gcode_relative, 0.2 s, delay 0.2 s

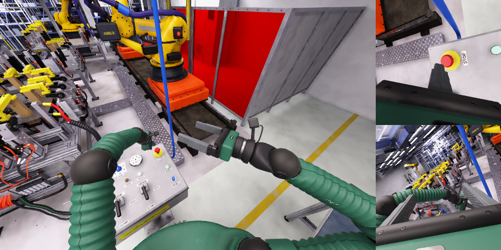R 400 -81 1438, 65 76 -7, 70 -63 -33, 110. L 679 124 1050, 42 -15 -89, -90 4 -43, 0. Camera 114 -16 1746, 71 -13 -69, -18 -98 0

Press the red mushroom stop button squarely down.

T2 G91 G1 X1.3 Y-1.2 Z-2.9 A0.9 B-0.4 C-0.1 S0.0
